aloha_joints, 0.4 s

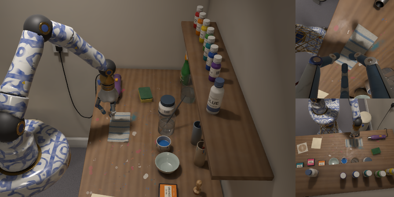R joints -75 44 -35 107 37 41 19, 356 339 863, -1 0 -100, 100 0 -1, 26, tips 0 -23 147, 17 10 147, -17 10 147. Torso joints 558. Camera 485 -708 1865, 3 75 -66, 100 -1 4
[-1.316, 0.767, -0.604, 1.867, 0.643, 0.720, 0.340, 0.18, 0.000, -0.023, 0.147, 0.017, 0.010, 0.147, -0.017, 0.010, 0.147, 0.558]

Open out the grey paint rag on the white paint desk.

[-1.298, 0.796, -0.581, 1.859, 0.660, 0.697, 0.328, 0.08, 0.000, -0.015, 0.144, 0.008, 0.004, 0.143, -0.009, 0.005, 0.142, 0.558]
